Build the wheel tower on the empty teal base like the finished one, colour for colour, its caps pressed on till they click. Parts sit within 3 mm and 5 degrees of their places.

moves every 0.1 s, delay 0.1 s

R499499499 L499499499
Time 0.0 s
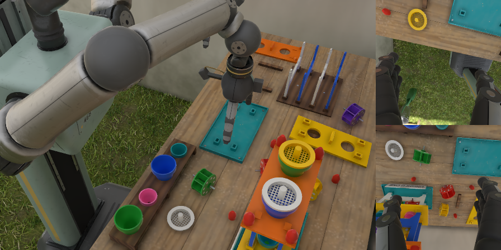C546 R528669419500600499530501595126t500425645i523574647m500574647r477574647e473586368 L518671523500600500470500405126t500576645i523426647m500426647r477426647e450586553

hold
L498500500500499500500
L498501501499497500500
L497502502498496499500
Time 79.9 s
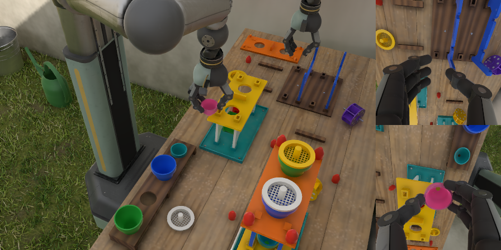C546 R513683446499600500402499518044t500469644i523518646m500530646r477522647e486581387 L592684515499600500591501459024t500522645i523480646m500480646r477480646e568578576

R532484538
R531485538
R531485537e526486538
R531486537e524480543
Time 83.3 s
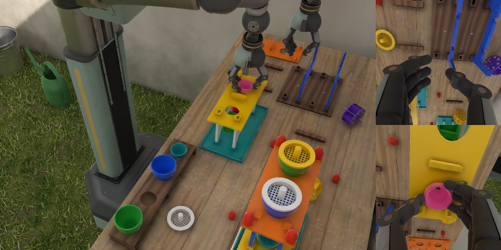C546 R544695482498600501402497518044t500469644i523518646m500530646r477522647e515586426 L592684515499600500591501459024t500522645i523480646m500480646r477480646e568578576

R498501500
R498499500
hold
hold
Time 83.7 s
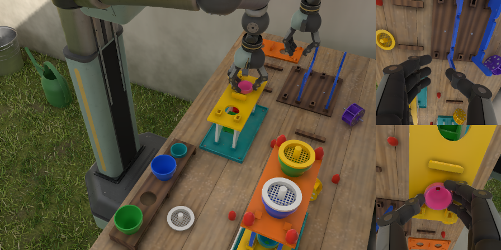C546 R544695482498600501402498518044t500469644i523518646m500530646r477522647e515586426 L592685515499600500591501459024t500522645i523480646m500480646r477480646e568578576

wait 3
Rt500518495i500492498m500489498r500487496
Rt500502500i500499500m500499500r500499500
Rt500499500i500501500m500501500r500501500
hold
Rt500500499i500501500m500501500r500501500
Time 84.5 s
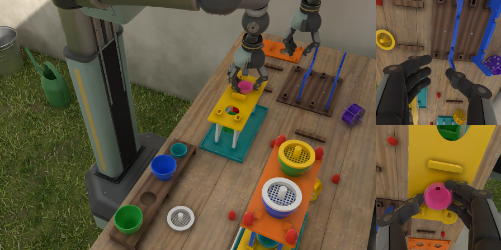C546 R544695482498600501402498518048t500467644i523520646m500532647r477524647e515586426 L592684515499600500591501459024t500522645i523480646m500480646r477480646e568578576

hold
Rt500496500i500504500m500504500r500504500
R498498500t500491501i500514500m500508500r500512500
R498488500t500487501i500522500m500510500r500520499
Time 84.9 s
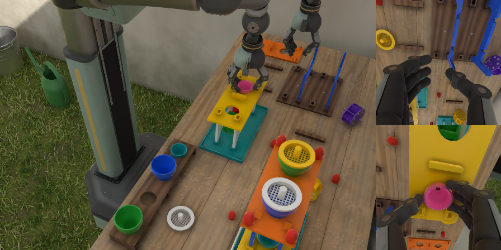C546 R544695482498600501402497518052t500465644i523522646m500534647r477527647e515586426 L592684515499600500591501459024t500522645i523480646m500480646r477480646e568578576

R498475499t500491501i500517500r500513499
R497463498500502500500t500496500i500509500m500503500
R493459496500504500500t500501500r500501500
R481468486500506500500m500499500
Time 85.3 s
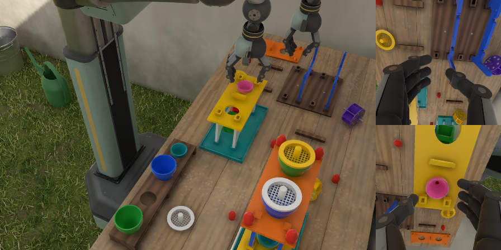C546 R544683481498600501402498520069t500455645i523540647m500542647r477542646e513580424 L592684515499600500591501459024t500522645i523480646m500480646r477480646e568578576

R468483475500508500500r500499500
R461500468499509500500e480498464
R460512468499509500500m500499500e481506467
R458517468500509500500e478509466
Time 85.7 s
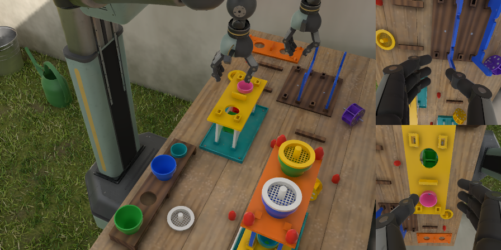C546 R530679470499600501405499532068t500457645i523541647m500542647r477541646e506575411 L592684515499600500591501459024t500522645i523480646m500480646r477480646e568578576

R459518468500509500500
R459518468499509500500
R459518469499509500500
R458518468500509500500
